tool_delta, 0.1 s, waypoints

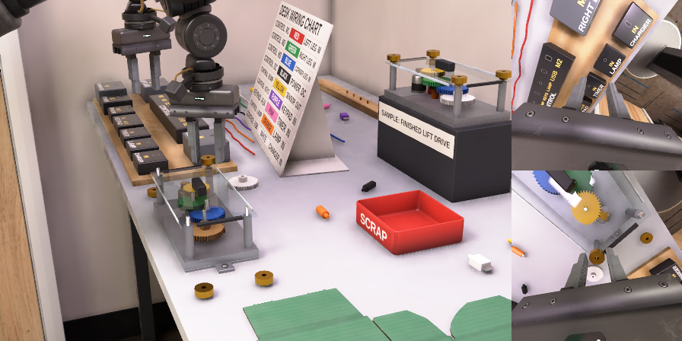R -96 379 1109, 0 100 0, -97 0 23, 32. L -240 318 1390, 0 100 0, -81 0 -59, 35. Base. Camera 1272, -1 35 94, 100 3 0

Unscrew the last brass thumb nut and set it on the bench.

R500501500500500579500 L500500500 B500500499
